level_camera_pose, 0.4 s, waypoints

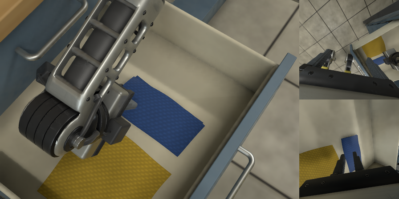R -43 632 278, 34 83 44, 51 -55 66, 24. L -53 430 -25, 0 100 0, -16 0 99, 110. Camera 1218, 0 90 43, 100 0 0
R489658319534583544551445566024 L487608244500600500484500599110

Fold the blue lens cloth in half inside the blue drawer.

R491654324518596522559471576024
